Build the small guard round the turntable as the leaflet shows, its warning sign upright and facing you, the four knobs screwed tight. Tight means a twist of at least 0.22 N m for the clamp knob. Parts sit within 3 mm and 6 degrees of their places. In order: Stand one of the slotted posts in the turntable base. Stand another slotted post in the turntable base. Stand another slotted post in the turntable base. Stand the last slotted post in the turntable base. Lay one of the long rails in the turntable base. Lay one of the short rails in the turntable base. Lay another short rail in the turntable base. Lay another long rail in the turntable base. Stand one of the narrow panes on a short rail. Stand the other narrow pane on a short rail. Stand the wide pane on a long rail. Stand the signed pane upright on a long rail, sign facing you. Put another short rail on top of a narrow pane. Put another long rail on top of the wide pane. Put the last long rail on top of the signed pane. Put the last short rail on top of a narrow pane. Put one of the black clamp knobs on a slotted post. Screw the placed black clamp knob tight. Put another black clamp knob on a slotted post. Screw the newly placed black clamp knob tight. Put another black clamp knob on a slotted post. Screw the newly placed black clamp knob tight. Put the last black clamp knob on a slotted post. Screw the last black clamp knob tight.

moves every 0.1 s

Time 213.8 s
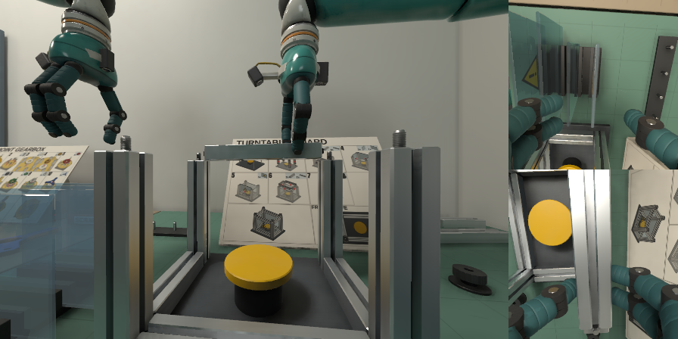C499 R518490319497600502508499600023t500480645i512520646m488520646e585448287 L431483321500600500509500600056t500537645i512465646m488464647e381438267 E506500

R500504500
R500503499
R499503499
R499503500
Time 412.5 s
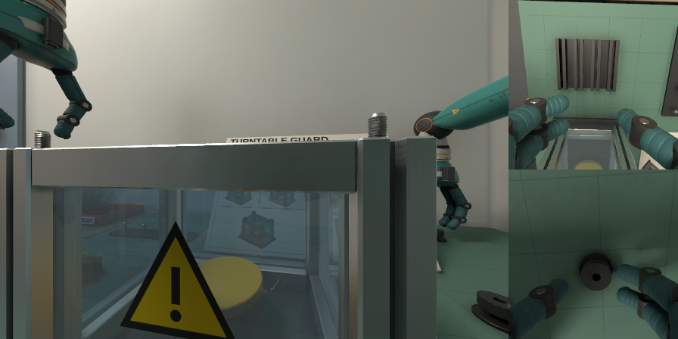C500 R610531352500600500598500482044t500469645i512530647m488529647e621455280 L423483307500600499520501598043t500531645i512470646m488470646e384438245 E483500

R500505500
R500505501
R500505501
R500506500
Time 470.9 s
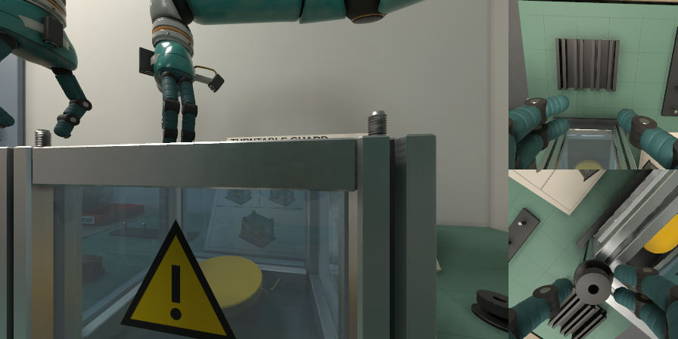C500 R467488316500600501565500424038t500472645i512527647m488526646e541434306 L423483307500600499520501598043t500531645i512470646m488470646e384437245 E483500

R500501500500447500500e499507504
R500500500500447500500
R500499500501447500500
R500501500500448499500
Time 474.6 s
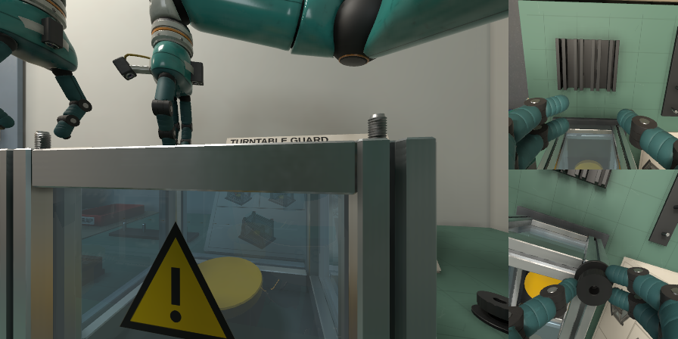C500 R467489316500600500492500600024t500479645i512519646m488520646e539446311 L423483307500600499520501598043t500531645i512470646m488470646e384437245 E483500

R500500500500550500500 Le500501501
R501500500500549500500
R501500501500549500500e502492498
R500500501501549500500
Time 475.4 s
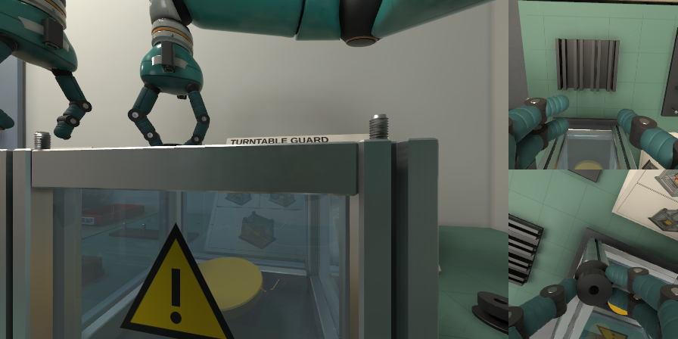C500 R467489316500600501599500517024t500479645i512519646m488519646e541440309 L423483307500600499520501598043t500531645i512470646m488470646e384438245 E483500

R500500500500550500500
R500500500500549500500e500489495
R501499500500549501500
R501500500500549501500
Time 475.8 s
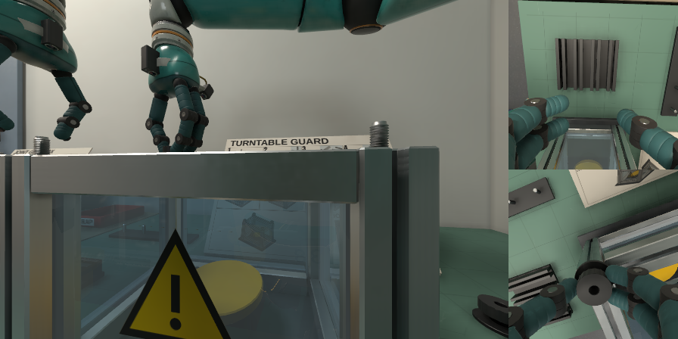C500 R469490318500600501585501447024t500479645i512519646m488519646e543437310 L426484308500600499518501598043t500531645i512470646m488470646e388438245 E483500

R500500499500549500500
R500499499500549500500
R500499499500549500500
R500499499500549500500e500488493
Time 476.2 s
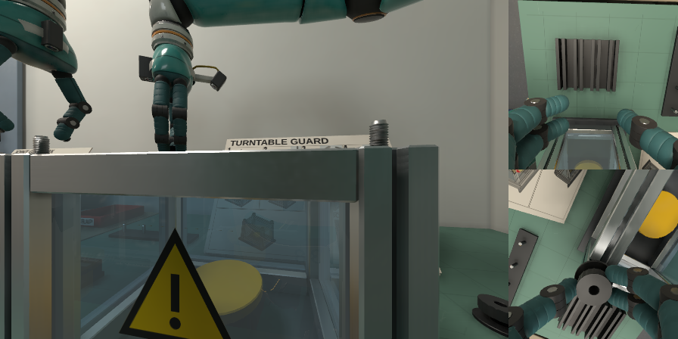C500 R469490318501600501527501404024t500479645i512519646m488519646e543434309 L426484308500600499518501598043t500531645i512470646m488470646e388438245 E483500

R500499499500549501500e499487492
R500499499500549501500
R500499499500549500500
R500499499500549500500
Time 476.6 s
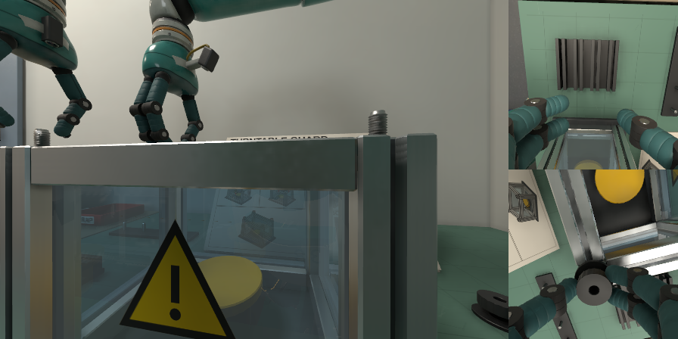C500 R467489316500600501462501408024t500478645i512519646m488519646e540427302 L423483307500600499520501598043t500531645i512470646m488470646e384437245 E483500

R500499499500548500500
R500499499500539500500
R500499499500528500500
R500499499500515500500
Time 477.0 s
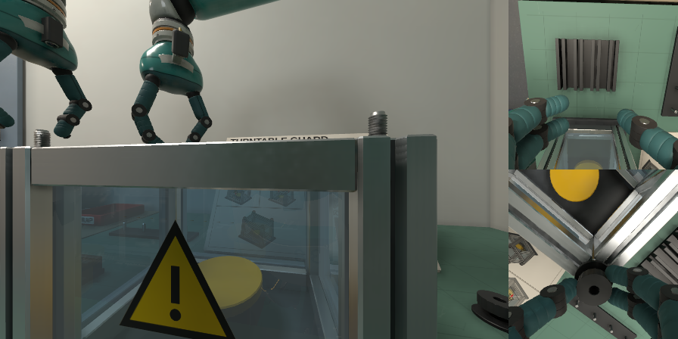C500 R467489316501600500415501447024t500479645i512519646m488519646e539424300 L423483307500600499520501598043t500531645i512470646m488470646e384437245 E483500

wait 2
Rt500508497i500494498m500496499
Rt500503499i500498499m500499499
Rt500499500i500501500m500501500
Rt500498500i500502500m500502500
Rt500497500i500503500m500503500
Rt500496500i500505500m500504500
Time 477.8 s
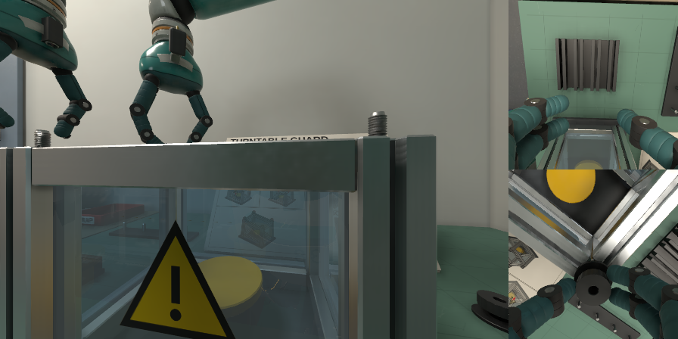C500 R467489316501600500415501448029t500476646i512521646m488522646e539424300 L423483307500600499520501598043t500531645i512470646m488470646e384437245 E483500

Rt500496500i500506500m500505500
Rm500504501
Rt500499500
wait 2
R500501501
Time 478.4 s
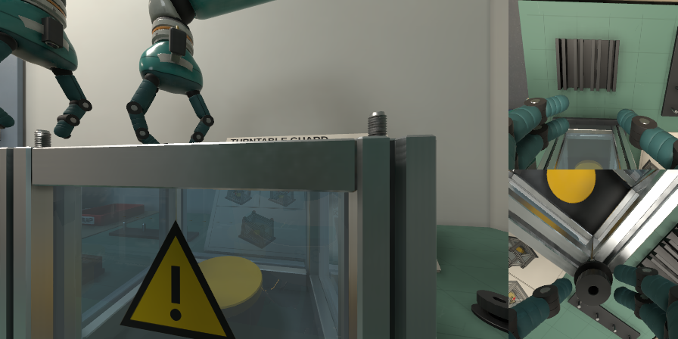C500 R467489316501600500415501448038t500472646i512527646m488527647e539424300 L423483307500600499520501598043t500531645i512470646m488470646e384438245 E483500

R499501501500499500500
R499501501500489500500
R500500500500477500500
R501500500500464500500
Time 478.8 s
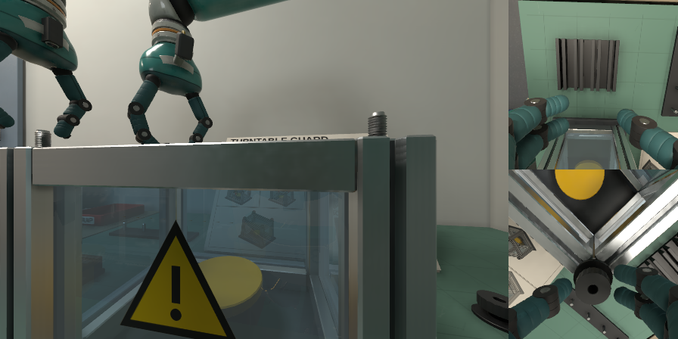C500 R467489316501600500425501434038t500472646i512527646m488527647e539426301 L423483307500600499520501598043t500531645i512470646m488470646e384438245 E483500

R500500499500453500500
R500501499500448500500e502508506
R500500500500447500500
R500500500500447500500
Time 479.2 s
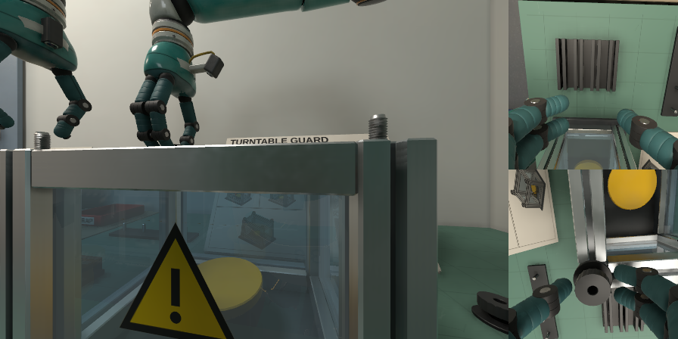C500 R467489316500600501490501400038t500472646i512527646m488527647e541430303 L423483307500600499520501598043t500531645i512470646m488470646e384437245 E483500

R500501500500447499500
R500500500500447500500
R500500500500447500500
R500500500500447500500e500507504
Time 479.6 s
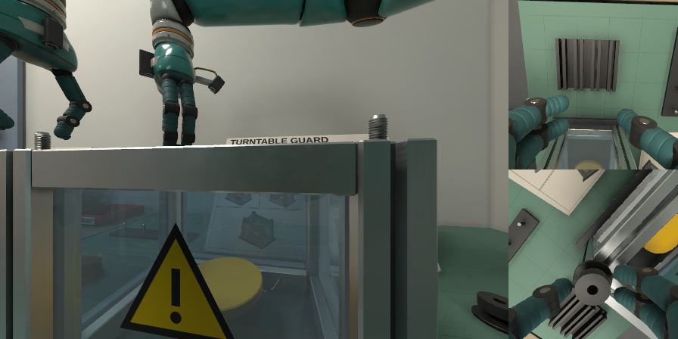C500 R467489316500600501565501424038t500472646i512527646m488527647e541435306 L423483307500600499520501598043t500531645i512470646m488470646e384438245 E483500

R500500500500447499500
R500500500500447500500
R500501500500447500500
R500499501500447500500
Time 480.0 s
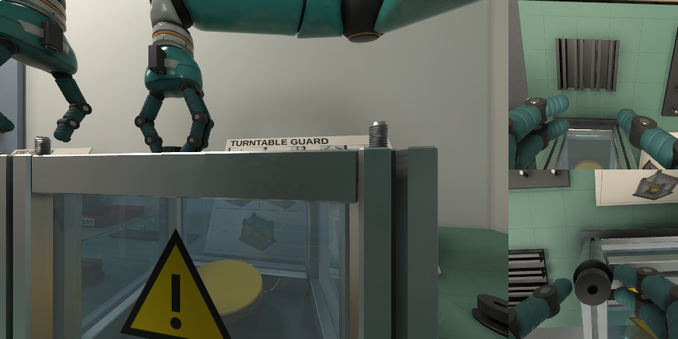C500 R469490318500600501600500495038t500472646i512527646m488527647e543439312 L426484308500600499518501598043t500531645i512470646m488470646e388438245 E483500

R500500500500447499500
R499500500500447500500
R499500500500447500500
R500500500500447500500e499505502
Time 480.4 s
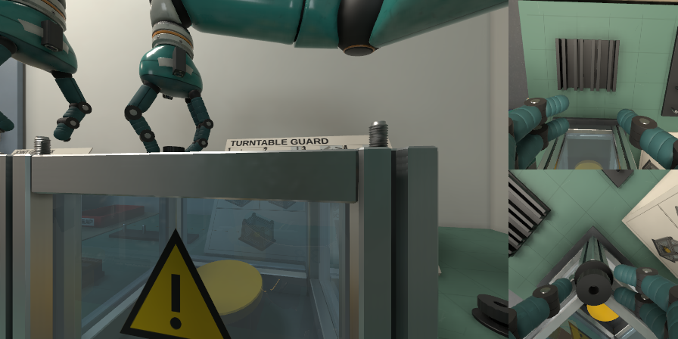C500 R469490319500600500579500561038t500472646i512527646m488527647e543444313 L426484308500600499518501598043t500531645i512470646m488470646e388438245 E483500

R500500500500447500500e500503501
R501500500500447500500e499505502
R500499500500447500500
R500501500500447499500
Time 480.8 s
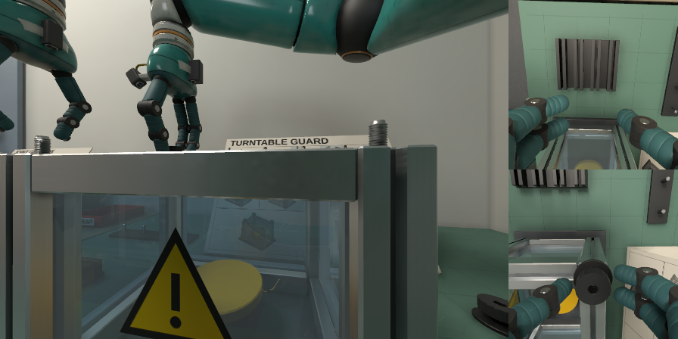C500 R469490319500600500511500599038t500472646i512527646m488527647e542446314 L426484308500600499518501598043t500531645i512470646m488470646e388438245 E483500

R500500500500447499500
R500500500500447500500
R500499500500449500500
R500500500500459500500
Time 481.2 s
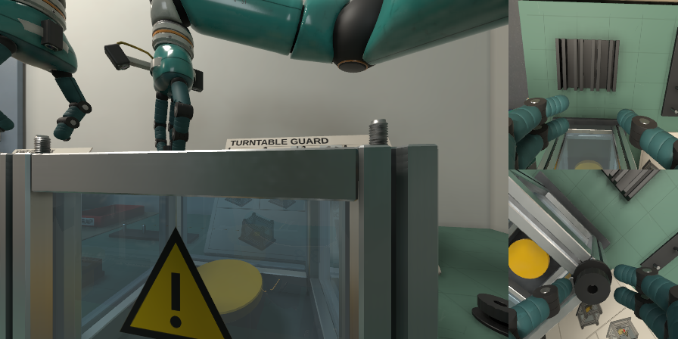C500 R469490318500600500430500571038t500472646i512527646m488527647e542449315 L426484308500600499518501598043t500531645i512470646m488470646e388438245 E483500

R500500500500470500500
R500500500500484500500
R500500500500495500500
hold
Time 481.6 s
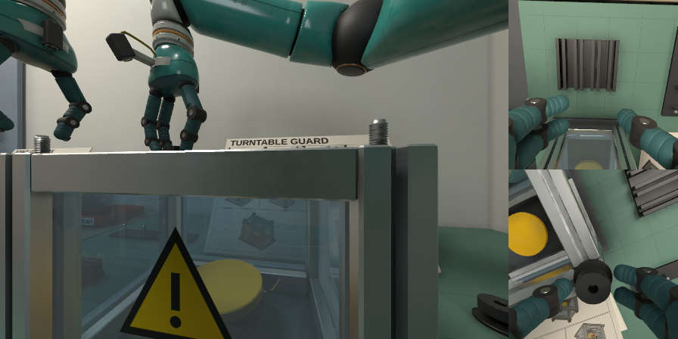C500 R469490318500600500413500549038t500472646i512527646m488527647e542450315 L426484308500600499518501598043t500531645i512470646m488470646e388438245 E483500

hold
Rt500505500i500495500m500495500
hold
Rt500505500m500495500
Rt500505500i500495500m500495500
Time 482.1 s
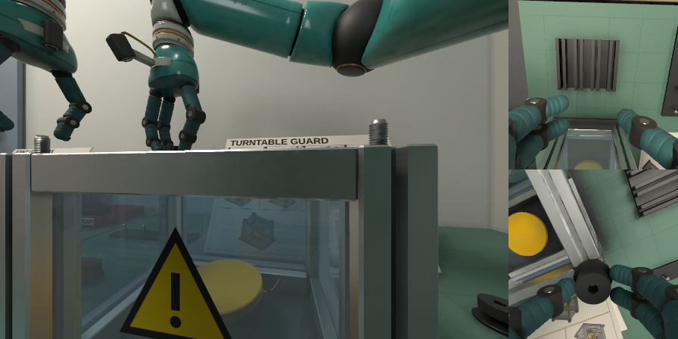C500 R469490318500600500413500549029t500476646i512522646m488522647e542450315 L426484308500600499518501598043t500531645i512470646m488470646e388438245 E483500

Rt500501500i500495500m500495500
Rt500499500m500495500
Rt500502500i500499500m500499500
Rt500507498i500498499m500497499
Rt500512496i500495498m500495498
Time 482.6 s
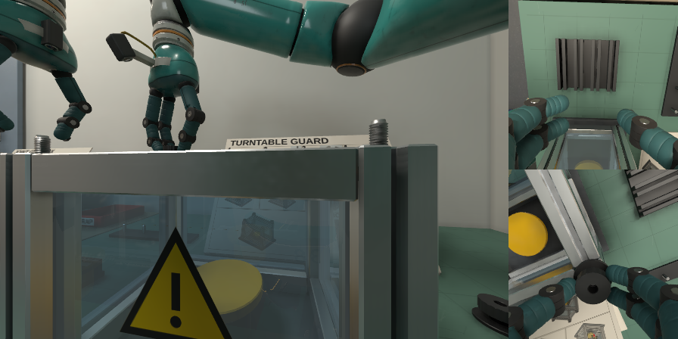C500 R469490318500600500413500549024t500478646i512519646m488519647e542450315 L426484308500600499518501598043t500531645i512470646m488470646e388438245 E483500

Rt500513495i500492497m500492497
Rt500512496
Rm500492497
R499500500500504500500
R499500500500513500500
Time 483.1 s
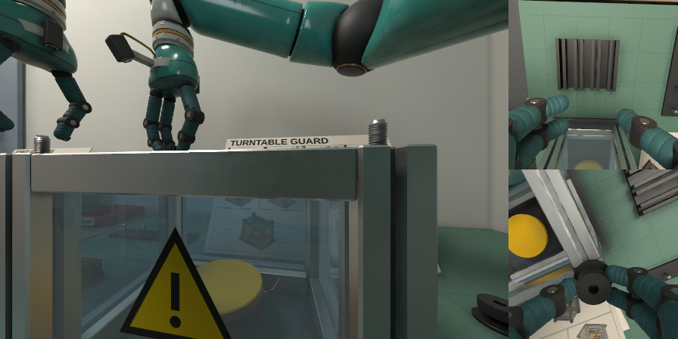C500 R469490318500600500416500554023t500478645i512519646m488518646e542450315 L426484308500600499518501598043t500531645i512470646m488470646e388438245 E483500

R500500500500524500500
R500500500500535500500
R500500500500541500500e501492498
R500500500500543500500
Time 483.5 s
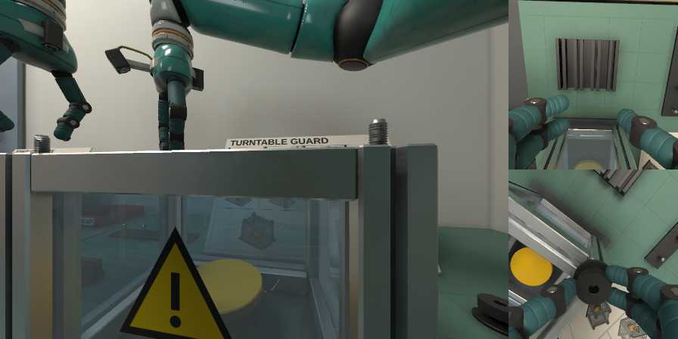C500 R469490318500600500448500585023t500478645i512519646m488518646e542448315 L426484308500600499518501598043t500531645i512470646m488470646e388438245 E483500

R500500500500543500500
R500500500500543500500
R500500500500543500500
R500500500500543500500
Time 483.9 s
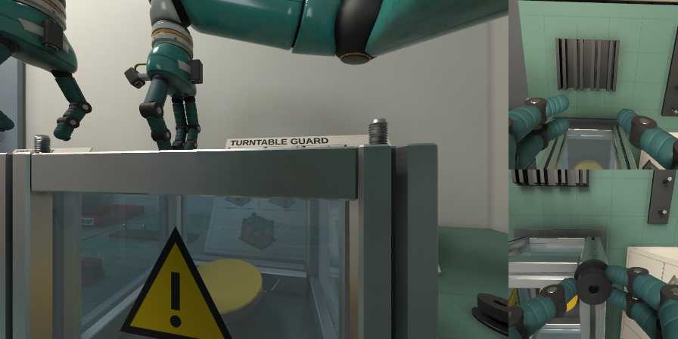C500 R469490318500600500518500598023t500478645i512519646m488518646e542446314 L426484308500600499518501598043t500531645i512470646m488470646e388438245 E483500

R500500500501543501500
R500499500501543501500e502491498
R500499500500543500500e501490497
R500499501500543500500
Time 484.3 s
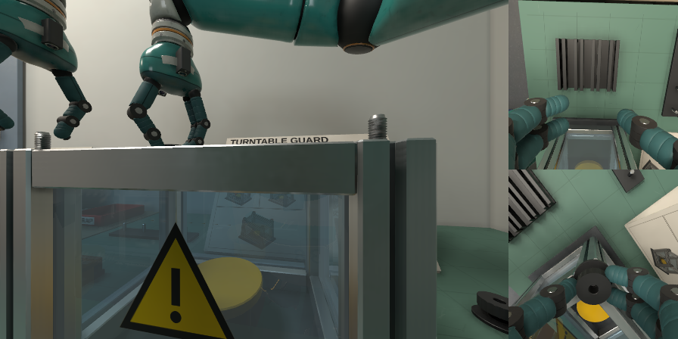C500 R467489316500600501569500572023t500478645i512519646m488518646e540442310 L423483307500600499520501598043t500531645i512470646m488470646e384438245 E483500

R500499501500543500500
R500500500500543501500
R500500500500543501500
R500499500500543500500
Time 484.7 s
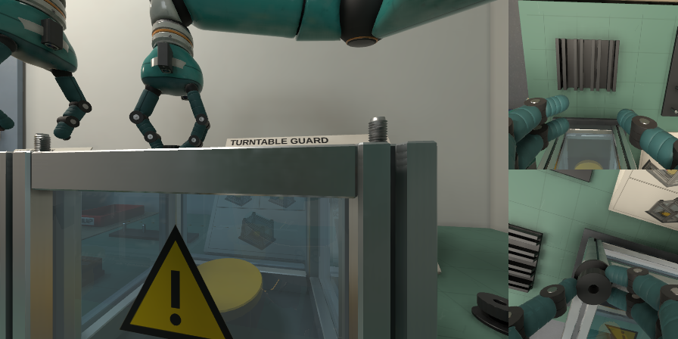C500 R467490316500600501600500507023t500478645i512519646m488518646e541440309 L423483307500600499520501598043t500531645i512470646m488470646e384438245 E483500

R500499500500543500500
R500500500500543500500e501490495
R500499500500543500500
R500499500500543500500
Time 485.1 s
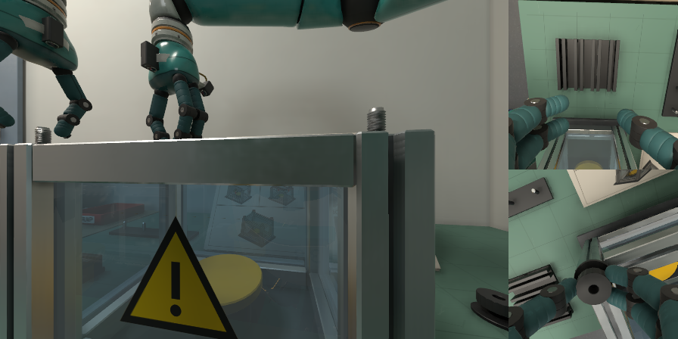C500 R467488317500600501584500445023t500479645i512519646m488518646e540435307 L423482307500600499520501598043t500531645i512470646m488470646e384437245 E483500

R500499500500543500500
R500500500500543501500
R500500500500543501500
R500500500500543500500
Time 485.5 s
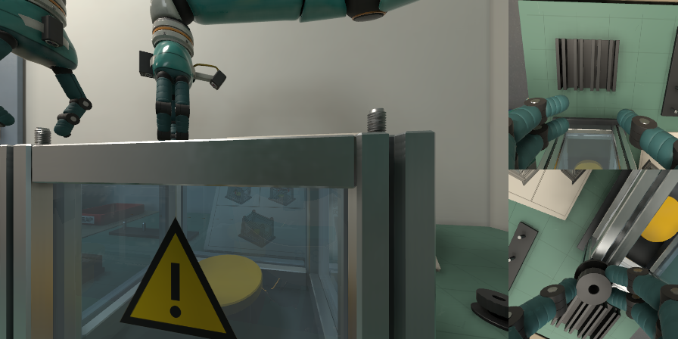C500 R467489316500600501533501406023t500479645i512519646m488518646e541433306 L423482307500600499520501598043t500531645i512470646m488470646e384437245 E483500

R500500500500543500500
R500500499500543500500e499488494
R500499499500543500500
R500500500500543500500
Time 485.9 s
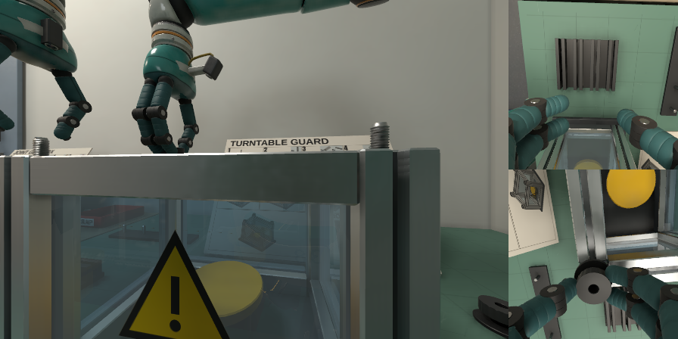C500 R469491318500600501471501404023t500478645i512519646m488518646e543430306 L426484308500600499518501598043t500531645i512470646m488470646e388438245 E483500

R500500500500543500500
R500499500500543500500
R500499500500538500500
R500499500500529500500
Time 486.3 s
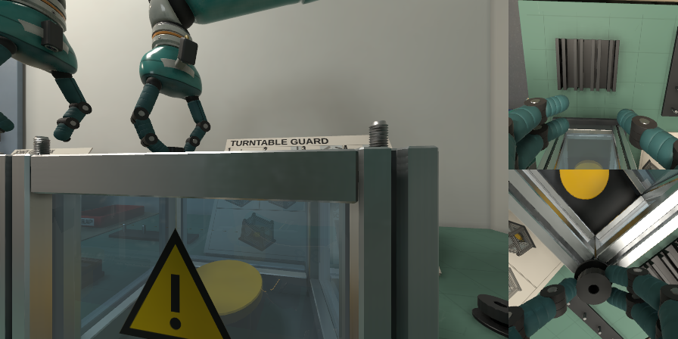C500 R469490318501600500423501436023t500478645i512519646m488518646e542427304 L426484308500600499518501598043t500531645i512470646m488470646e388438245 E483500

R500499500501519501500
hold
R500499500500502500500
hold
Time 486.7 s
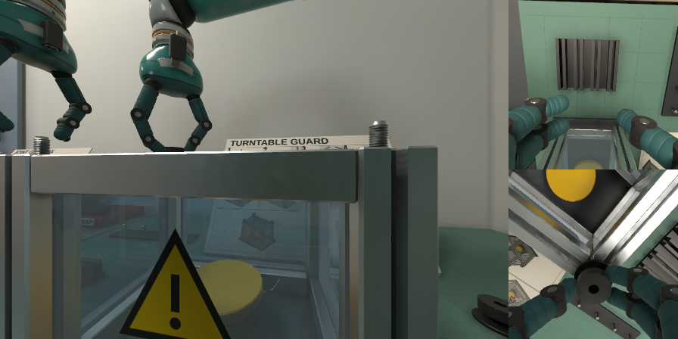C500 R469490318500600501416501446023t500478645i512519646m488518646e542426304 L426484308500600499518501598043t500531645i512470646m488470646e388438245 E483500

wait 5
Rt500506498i500496499m500496499
Rt500499500i500499500m500499500
Rt500498500i500502500m500502500
Rt500497500i500503500m500503500
R500499500t500497500i500504500m500504500
Rt500496500i500505500m500506500
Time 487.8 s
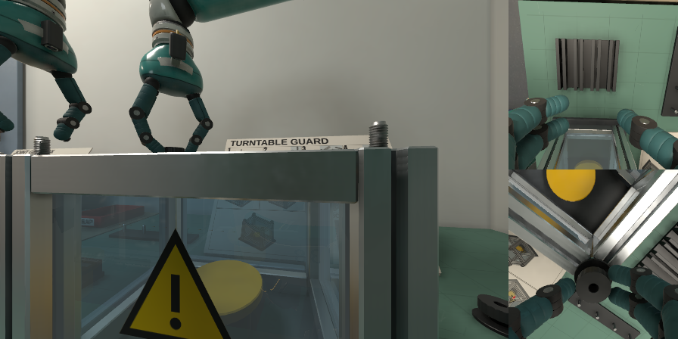C500 R469490318500600501416501446031t500474646i512522646m488522647e542426304 L426484308500600499518501598043t500531645i512470646m488470646e388438245 E483500

Ri500505500
Rm500504500
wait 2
R500500499
hold
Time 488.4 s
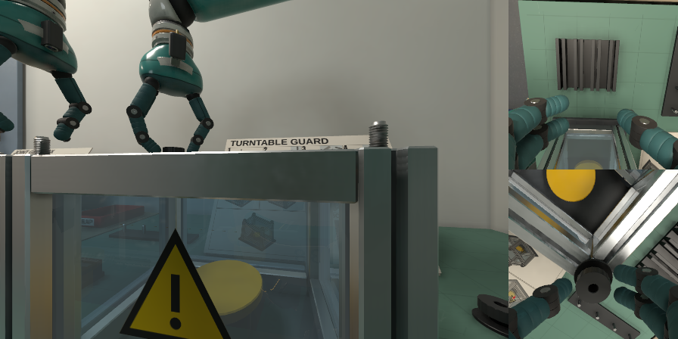C500 R469490318500600501416501446038t500472646i512526646m488527647e542426304 L426484308500600499518501598043t500531645i512470646m488470646e388438245 E483500

R499500499500494500500
R499500499500483500500
R500501500500469500500
R500501500500456500500
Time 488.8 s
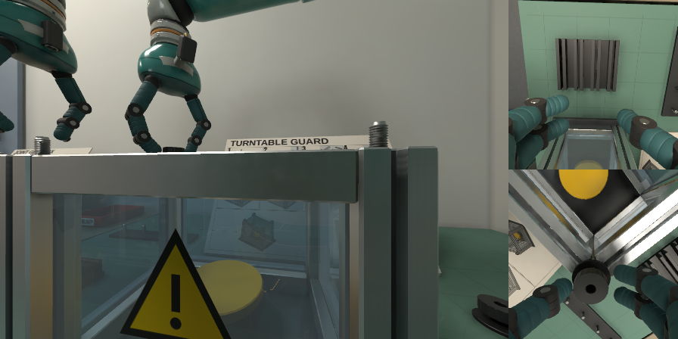C500 R469490318500600501432501426038t500472646i512527646m488527647e543427305 L426484308500600499518501598043t500531645i512470646m488470646e388438245 E483500

R500500500500449500500
R500500500500447499500e500509505
R500500500500446499500e500508504
R500500500500446499500
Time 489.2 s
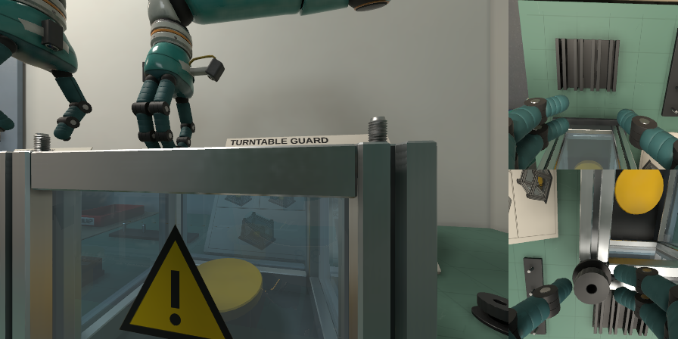C500 R467490316500600501492501400038t500472646i512527646m488527647e540431304 L423484307500600499520501598043t500531645i512470646m488470646e384438245 E483500

R500499501500446500500
R500499501500446500500
R500500500500446500500
R499500499500446499500
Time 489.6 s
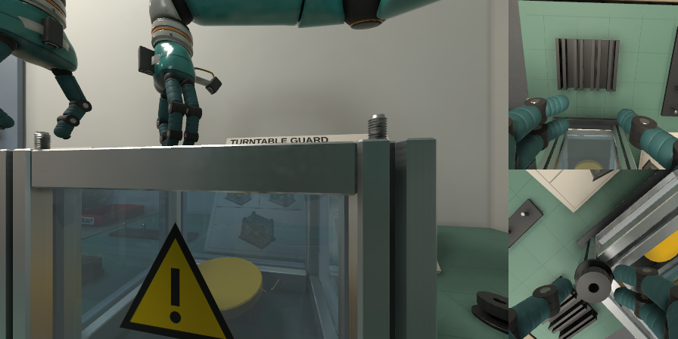C500 R467489316500600501575501433038t500472646i512527646m488527647e541436307 L423483307500600499520501598043t500531645i512470646m488470646e384438245 E483500

R500500500500446499500e499507503
R500500500500446500500e500506503
R501501500500446500500
R500501500500446500500
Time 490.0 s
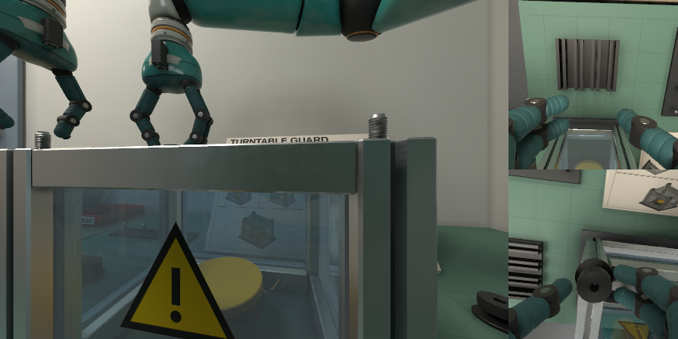C500 R467489316500600501600500499038t500472646i512527646m488527647e540439308 L423483307500600499520501598043t500531645i512470646m488470646e384438245 E483500

R500500500500446500500
R500500500500446499500
R500500500500446499500
R500501500500446500500e499505502
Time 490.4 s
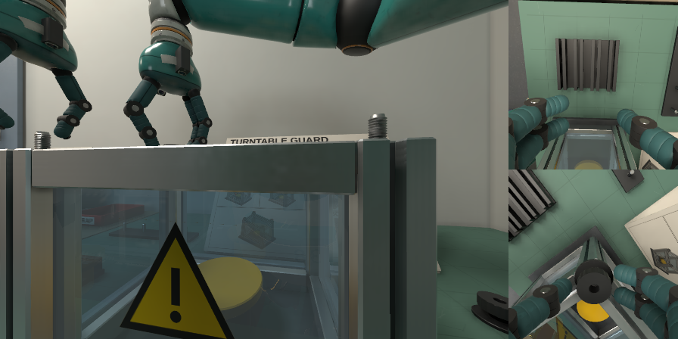C500 R467489316500600501562499579038t500472646i512527646m488527647e540443310 L423483307500600499520501598043t500531645i512470646m488470646e384438245 E483500

R500500500500446500500
R500500499500446499500
R500501499500446499500
R499500500500446500500
